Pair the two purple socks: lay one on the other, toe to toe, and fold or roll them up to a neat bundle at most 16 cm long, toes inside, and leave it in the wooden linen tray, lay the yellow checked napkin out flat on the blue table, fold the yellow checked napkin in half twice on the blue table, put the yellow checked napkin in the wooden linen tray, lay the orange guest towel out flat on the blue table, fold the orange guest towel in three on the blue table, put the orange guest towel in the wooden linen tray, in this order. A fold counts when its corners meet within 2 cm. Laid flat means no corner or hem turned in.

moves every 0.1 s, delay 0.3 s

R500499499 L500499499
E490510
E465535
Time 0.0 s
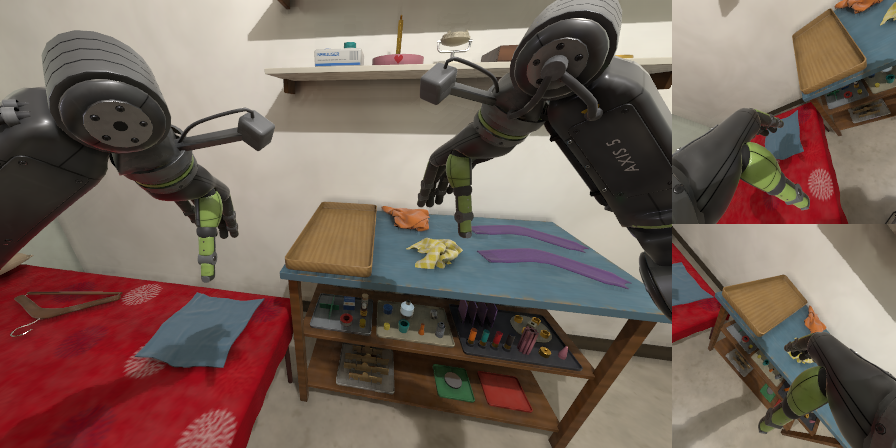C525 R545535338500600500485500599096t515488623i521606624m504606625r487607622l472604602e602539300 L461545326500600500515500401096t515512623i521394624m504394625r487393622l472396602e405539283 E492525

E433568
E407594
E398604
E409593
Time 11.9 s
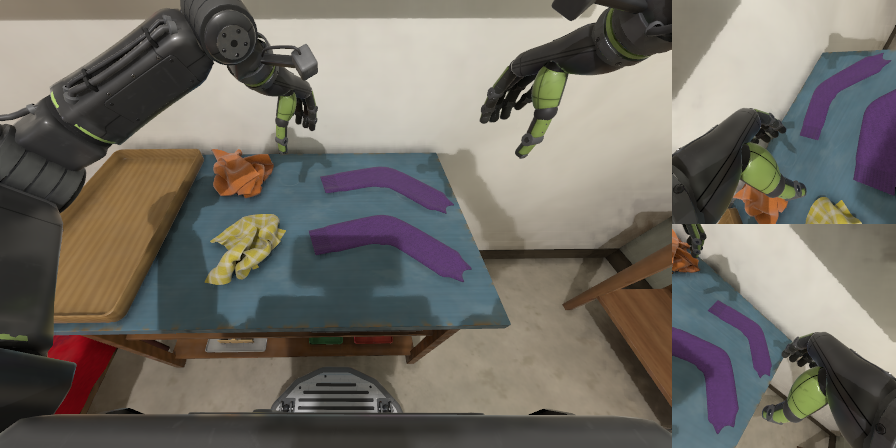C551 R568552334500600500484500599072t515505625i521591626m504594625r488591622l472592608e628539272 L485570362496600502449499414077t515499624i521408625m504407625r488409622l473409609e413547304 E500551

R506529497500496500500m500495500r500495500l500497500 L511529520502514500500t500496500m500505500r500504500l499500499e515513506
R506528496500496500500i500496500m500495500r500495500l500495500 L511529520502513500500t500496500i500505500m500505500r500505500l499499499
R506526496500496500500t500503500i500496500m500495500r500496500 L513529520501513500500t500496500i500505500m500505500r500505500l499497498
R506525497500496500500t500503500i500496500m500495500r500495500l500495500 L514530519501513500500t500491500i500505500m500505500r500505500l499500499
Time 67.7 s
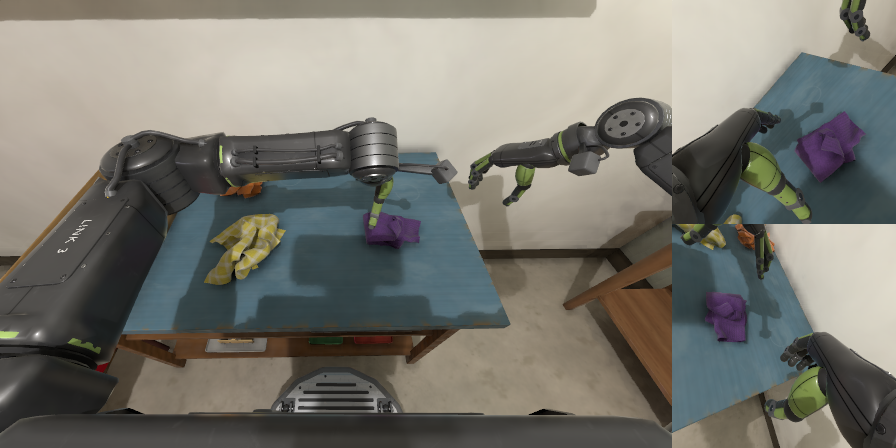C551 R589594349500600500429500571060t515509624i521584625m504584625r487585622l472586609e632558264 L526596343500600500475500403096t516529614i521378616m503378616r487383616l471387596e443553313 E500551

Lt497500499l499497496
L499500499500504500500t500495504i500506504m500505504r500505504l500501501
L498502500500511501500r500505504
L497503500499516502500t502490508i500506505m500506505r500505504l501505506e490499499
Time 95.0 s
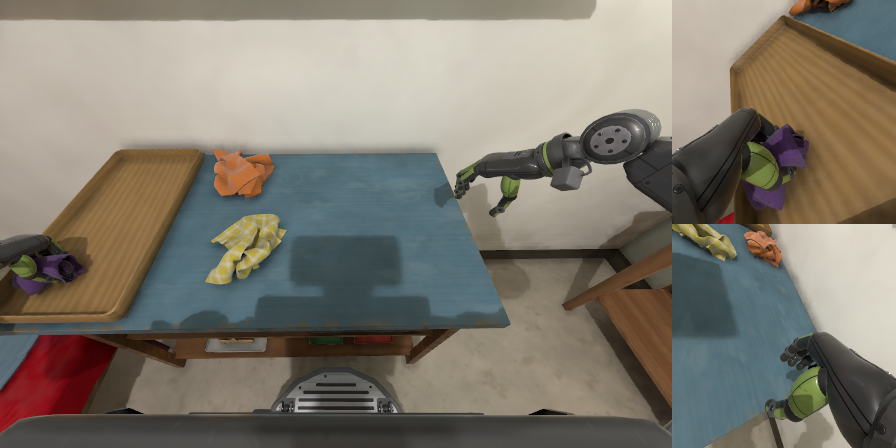C551 R580594342500600500429500571060t515509624i521584625m504584625r487585622l472586609e634558261 L350624315500600500500500400012t513474625i521446626m503448626r487450622l472451610e371548225 E500551

L501499500t502499500i499489499m500489499r501491499l501489500
Li499493499m500493499r501490498l501493499
Li499496499m500495499r501492498
Lt501503499i500495500m500495500r501489499l500493500
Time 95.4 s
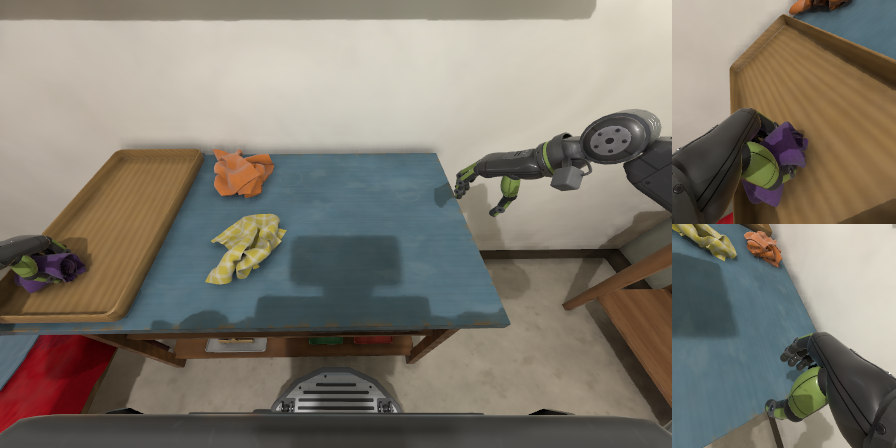C551 R580594342500600500429500571060t515509624i521584625m504584625r487585622l472586609e634558261 L350624315500600500500500400023t514474625i521435626m504435626r487437622l472435610e371548226 E500551

Lt501506499i500495500m500496500r500493500l500492500
Lt501507499r500497501
Lt500505500i500499500m500499500r499501501
Lt499507500i500494500m500494500r499496501l500493500
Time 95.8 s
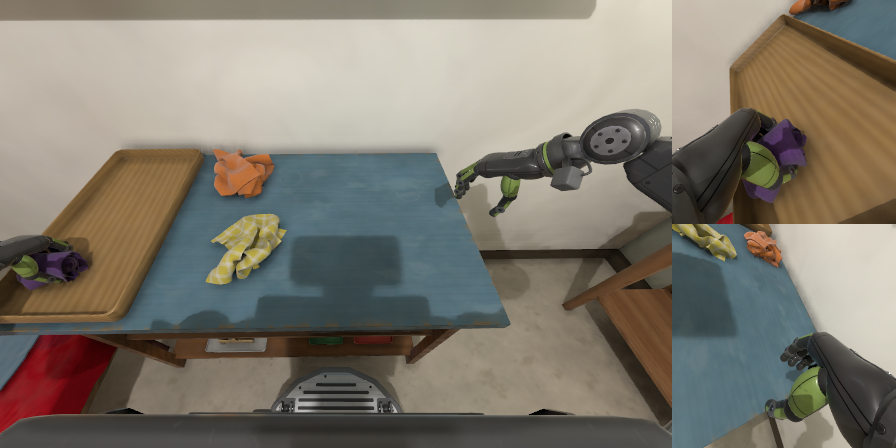C551 R580594342500600500429500571060t515509624i521584625m504584625r487585622l472586609e634558261 L350624315500600500500500400033t516476624i521428625m504428625r488426621l472428609e371548226 E500551

Lm500493500r500494500
hold
hold
Lt500505500i500494500m500495500r500495500l500495500
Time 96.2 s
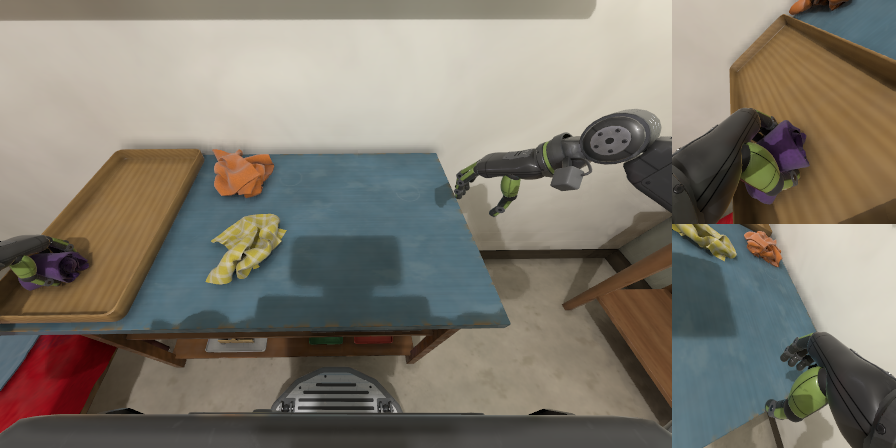C551 R580594342500600500429500571060t515509624i521584625m504584625r487585622l472586609e634558261 L350624315500600500500500400047t515484624i521423625m504423625r487422622l472420609e371548226 E500551

Lt500507500i500493500m500493500r500493500l501493500
L501498500
hold
hold
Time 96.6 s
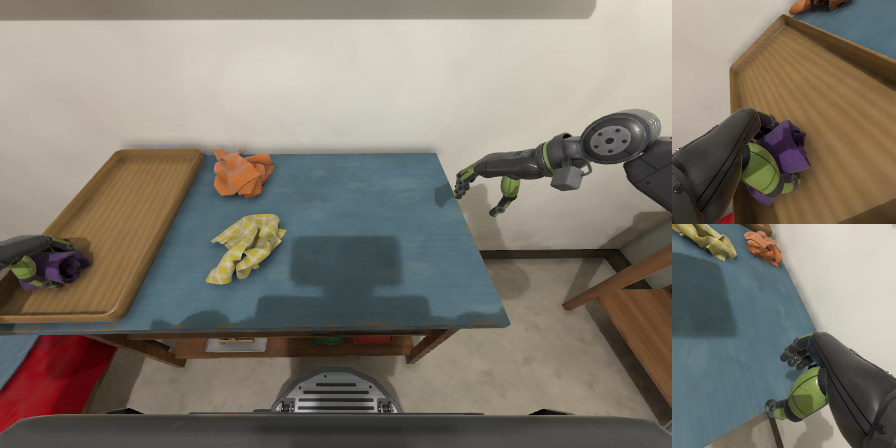C551 R580594342500600500429500571060t515509624i521584625m504584625r487585622l472586609e634558261 L350624315500600500500500400055t515488624i521418625m504418625r488417622l472416609e371548226 E500551

hold
Lt500505500i500495500m500496500r500496500l500497499
Lt500507500i500493500m500493500r500493500l500495498
hold
Lm500497500r500497500
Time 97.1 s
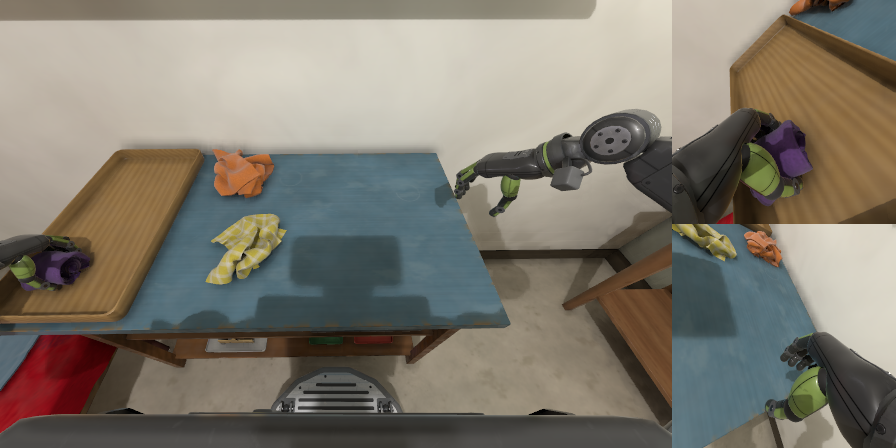C551 R580594342500600500429500571060t515509624i521584625m504584625r487585622l472586609e634558261 L350624315500600500500500400065t515493624i521413625m504413625r488412621l473411609e371548225 E500551

Ll500500501
hold
Ll500499500
hold
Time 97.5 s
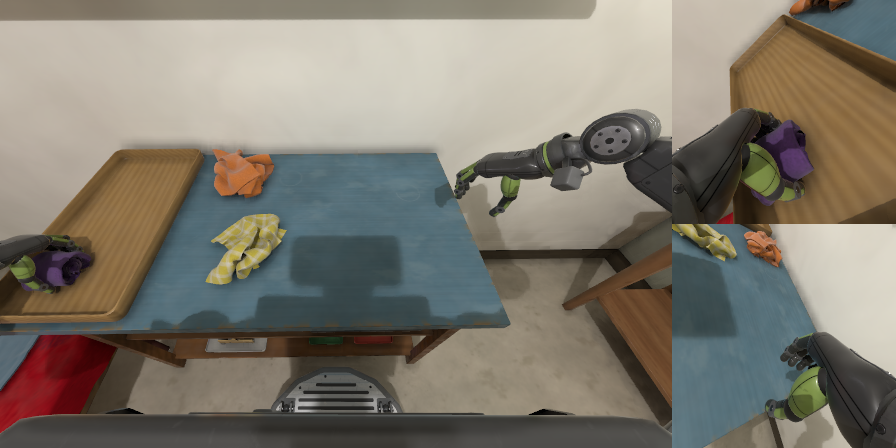C551 R580594342500600500429500571060t515509624i521584625m504584625r487585622l472586609e634558261 L350624315500600500500500400077t515499624i521408625m504407625r488406622l473406608e371548225 E500551

Lt500504500i500495500m500496500r500496500l499494497
Lt500507500i500493500m500493500r500493500l499493497
Lr500494500
hold
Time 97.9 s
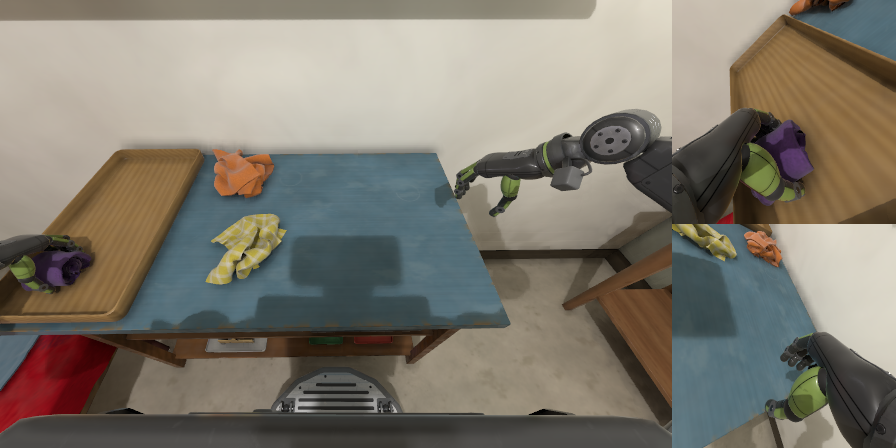C551 R580594342500600500429500571060t515509624i521584625m504584625r487585622l472586609e634558261 L350624315500600500500500400079t515500624i521407625m504406625r488406622l473406607e371548225 E500551

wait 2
Lt500504500i500496500m500496500r500496500l500497498
Lt500506499m500493500r500494500l500496497
Li500496499r500494500
Li500497499r500497500
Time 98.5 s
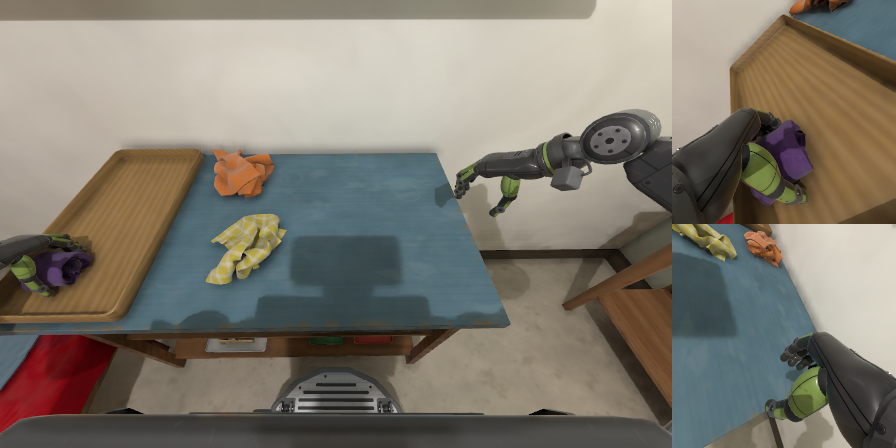C551 R580594342500600500429500571060t515509624i521584625m504584625r487585622l472586609e634558261 L350624315500600500500500400091t515506624i521400625m504400625r488400622l472400605e371548225 E500551

hold
hold
hold
hold
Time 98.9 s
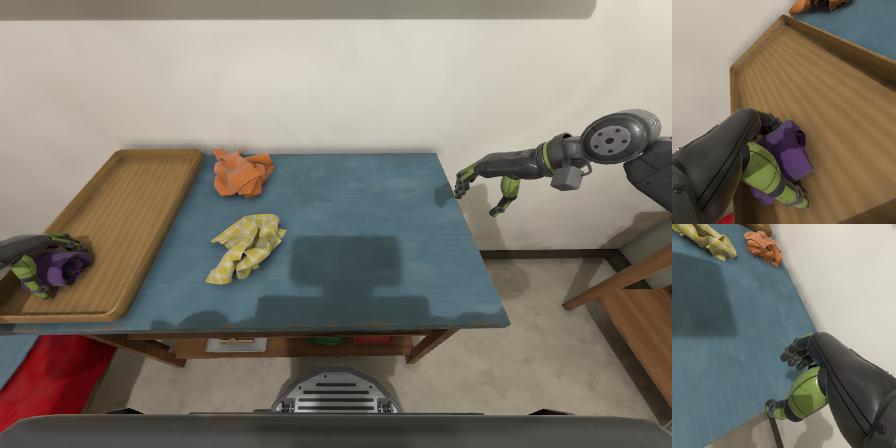C551 R580594342500600500429500571060t515509624i521584625m504584625r487585622l472586609e634558261 L350624315500600500500500400096t515512623i521394624m504394625r488393622l472399604e371548225 E500551

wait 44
L500498500t500502500i500498499m500497499r500497498l500498498
L500493500t500503499i500497499
L501488500m500497499r500497498l499493496
L501484499t501504498i500496498m500496498r500496498l500493496
L501482499t501503498e500502493
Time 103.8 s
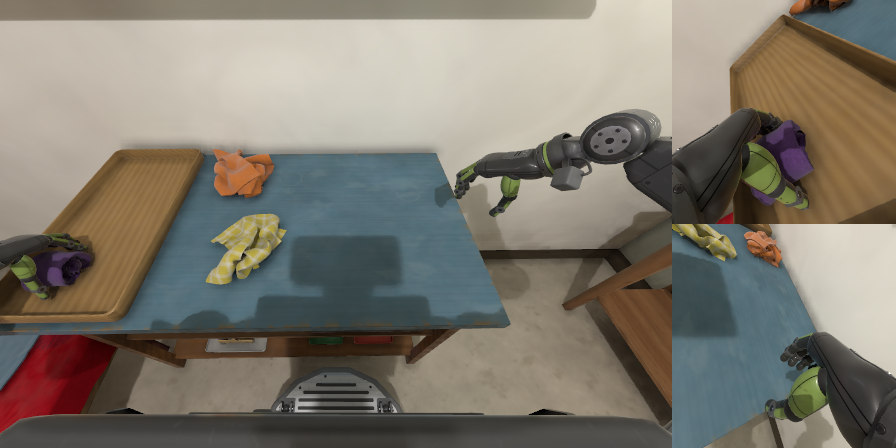C551 R580594342500600500429500571060t515509624i521584625m504584625r487585622l472586609e634558261 L350624315500600500500500400096t515513623i521393623m504392625r487392621l472397603e371548225 E500551

L502480500i500498498l500496497
L504479500l500498499
R501499500 L505477500
L507476501
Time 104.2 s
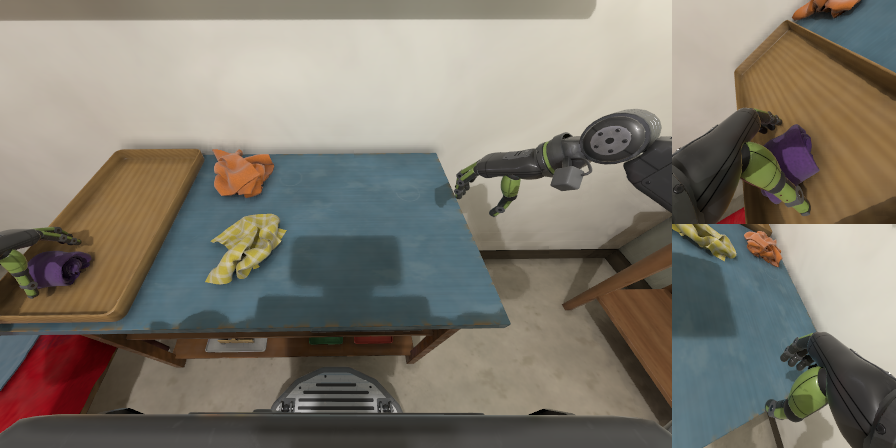C551 R580594342500600500429500571060t515509624i521584625m504584625r487585622l472586609e634557261 L350617315500600500500500400096t515518620i521389622m504388623r487388618l472391599e372548223 E500551

R501500500 L509477502
L509478502
L508481502
L507484501
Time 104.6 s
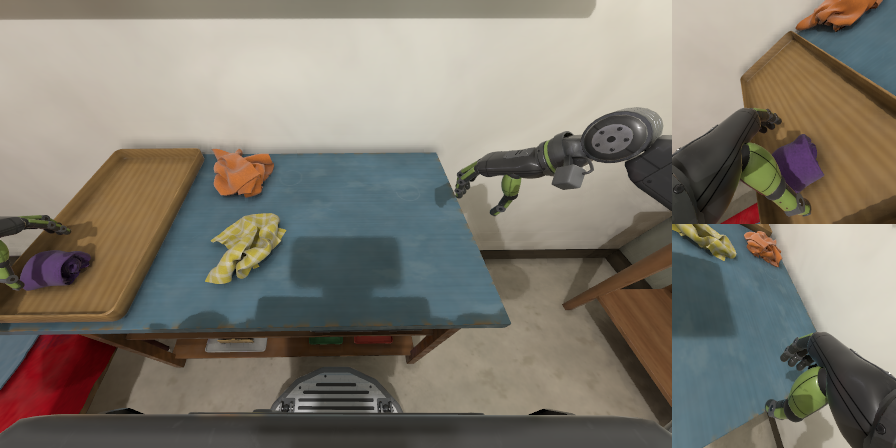C551 R580594342500600500429500571060t515509624i521584625m504584625r487585622l472586609e634557261 L353606316500600500500500400096t515518620i521388621m504388623r487387618l472391599e372547220 E500551

L504491501
hold
L501499500
hold
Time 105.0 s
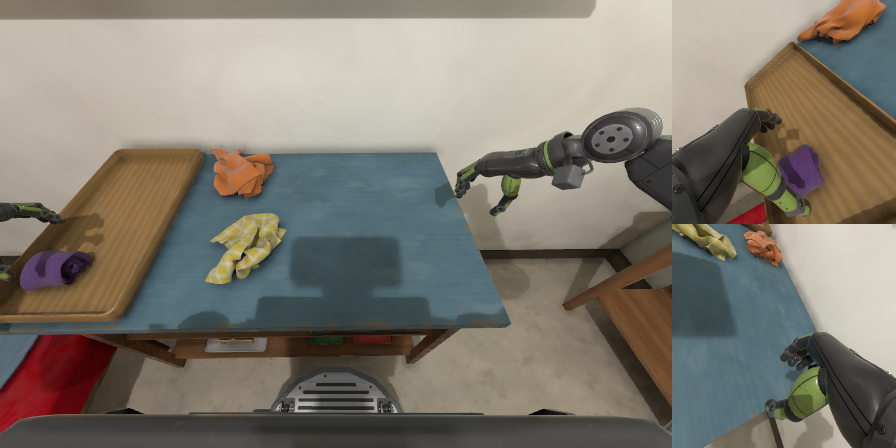C551 R580594342500600500429500571060t515509624i521584625m504584625r487585622l472586609e634557261 L355600316500600500500500400096t515518620i521388621m504388622r487387618l472391599e372547220 E500551

Ll499498499
Li500501501r500502500
Lt500498501i501502502m501502500r500523503l500507504
Lt500496503i502504503m502504502r501555490l503537509
Lt500495503i502505503m502505503r502567460l507565490
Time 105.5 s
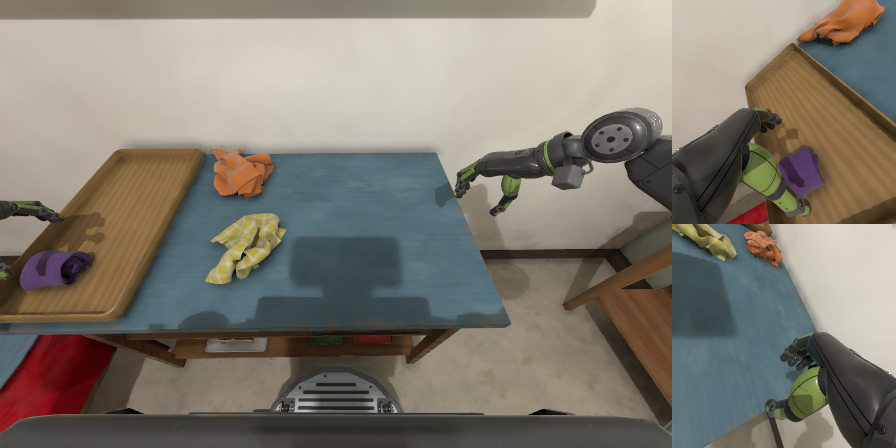C551 R580594342500600500429500571060t515509624i521584625m504584625r487585622l472586609e634557261 L355600316500600500500500400096t515518620i521388621m504388622r487388618l472390598e372547220 E500551

Lm502504502r502545450l507560460
Lt500497501r501517464l502533457
hold
Lr501500497
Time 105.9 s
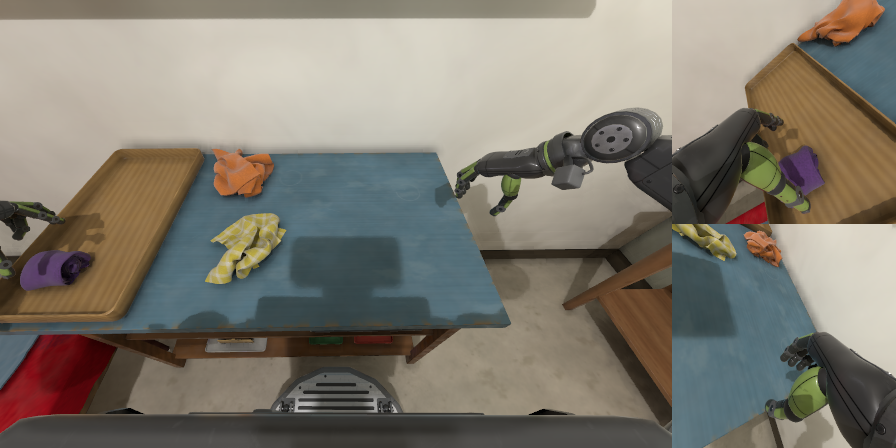C551 R580594342500600500429500571060t515509624i521584625m504584625r487585622l472586609e634557261 L355600316500600500500500400096t515513623i523395625m506393625r489459577l477461578e372547220 E500551

Lr501500498l501500498
L503499500500501500500t500496501i501502500m500501500r500499495l501499496
L513498499500505500500t500491503i501503501m500504501r500500496
L524498497500510500500t500493501i500504500m500506500l500499498
L533498496500512500500i500501499
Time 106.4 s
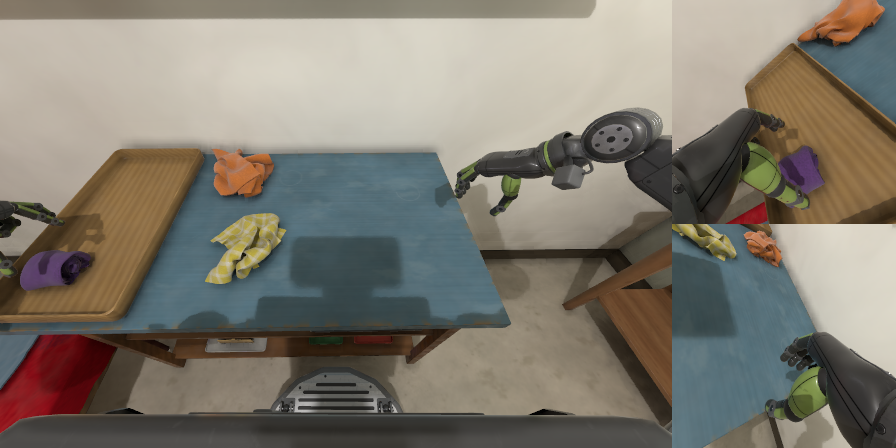C551 R580594342500600500429500571060t515509624i521584625m504584625r487585622l472586609e634557261 L355600316500600500500500400096t515512623i523396625m507393625r490460570l479462563e372547220 E500551

Re500500499 L538499496500512500500t500497500i500506499m500510500e501503494
L542499496500511500500t499496499m500506500
L544498496500511500500t500495500i500504498m500506500
L545499495500511500500t500496500i500500499m500505500
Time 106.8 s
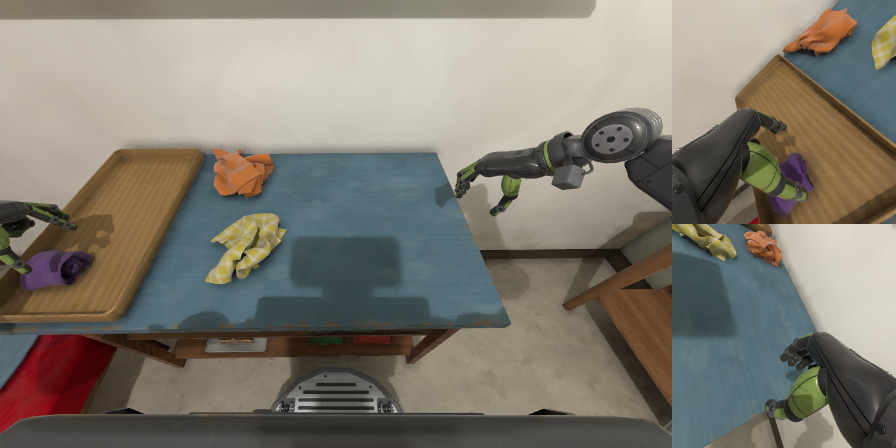C551 R580594342500600500429500571060t515509624i521584625m504584625r487585622l472586609e634558261 L368600315500600500484500401086t515504624i523404627m506401625r490460566l479461560e372548218 E500551

L545498495500512500500t500494500i500504500m500510500
L542498495500512499500i500505500m500505500
L540499496500512499500t500490500i500510500m500505500
L538501498500511500500t500495500i500504500m500505500
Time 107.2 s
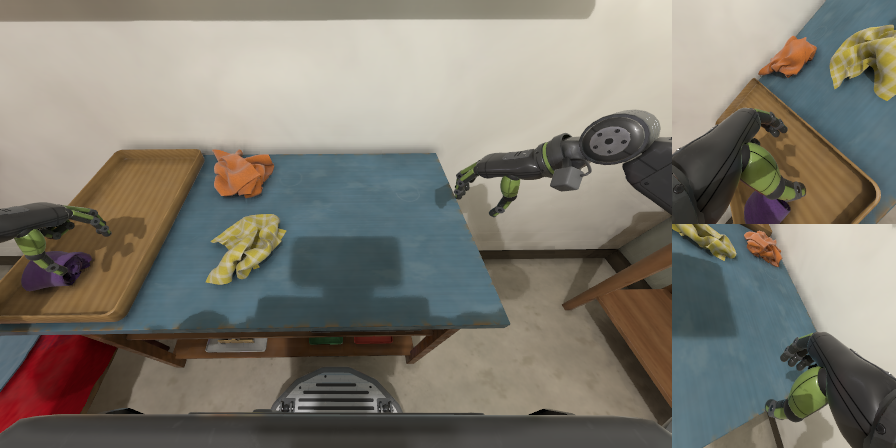C551 R580595342500600500429500571060t515509624i521584625m504584625r487585622l472586609e634558261 L387600313499600500467500406074t515498624i523408625m506410625r490460566l479461560e373547216 E500551

L537504499500511500500t500495500i500505500
L536507498500512499500t500496500i500505500m500505500
L536510498500512499500t500496500m500505500
L535512498500511500500t500496500i500505500m500505500
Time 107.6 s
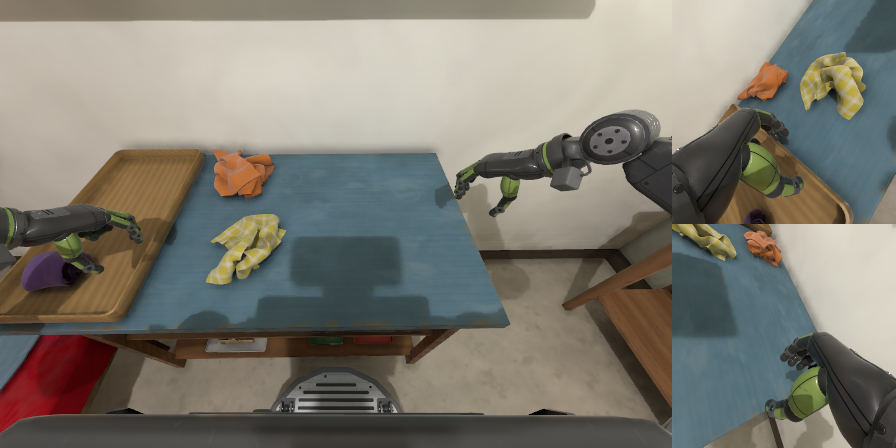C551 R580595342500600500429500571060t515509624i521584625m504584625r487585622l472586609e634558261 L402600312499600500453500412059t515490624i523416625m506416625r490460566l479461560e372547220 E500551

L534513499500511500500t500496500i500505500m500505500
L532512499500512500500t500496500i500505500m500505500
L528511499500512500500t500490500i500505500m500505500
L523510498500512500500t500496500i500505500m500505500
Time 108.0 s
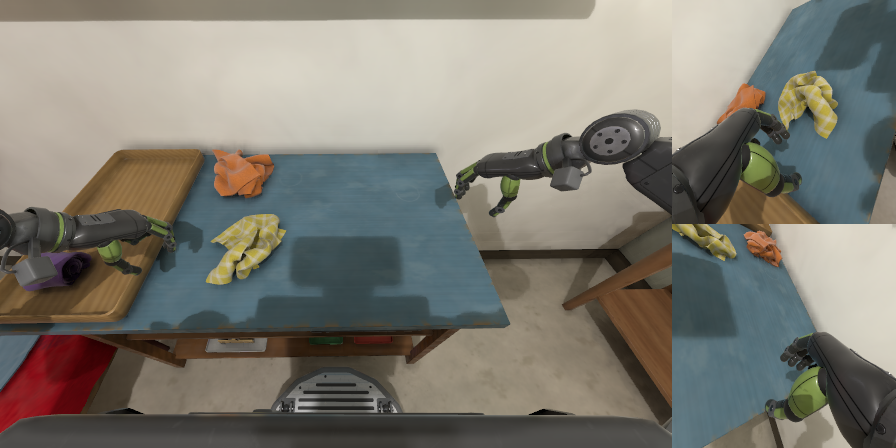C551 R580595342500600500429500571060t515509624i521584625m504584625r487585622l472586609e634558261 L417605312500600500439500421049t515486624i523422626m506422625r490460566l479461560e371548227 E500551

L518508499500510500500t500496500i500505500m500505500
L510504499500506499500t500500499i500501500m500501500
Lt500494499i500502499m500502499r500500499l500500499
Lt500497500i500501500m500501500r500499500l501500500
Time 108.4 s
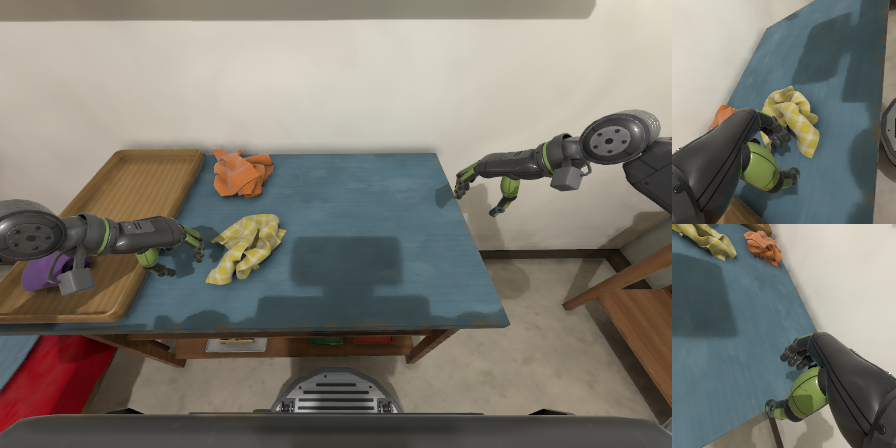C551 R580595342500600500429500571060t515509624i521584625m504584625r487585622l472586609e634558261 L429610311500600500426500433035t515479624i523428626m506428625r490460566l479461560e370549235 E500551

Lt500497500i500503500m500503500r500500499l500500499
Lt500493499i500505499m500505499r500500497l500500498
Lt500498500i500501500m500501500r499500500l499500500
L499499500t500502501i500498501m500498501r500500501l500500501
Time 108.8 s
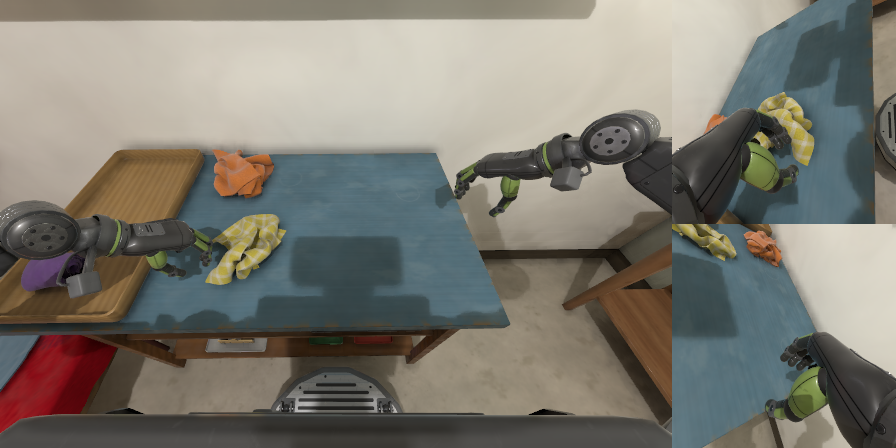C551 R580595342500600500429500571060t515509624i521584625m504584625r487585622l472586609e634558261 L430611311500600500423500436029t515475624i523431625m506431625r490460566l479461559e370549235 E500551

Li500497501m500497501
hold
hold
L502504501500502500500
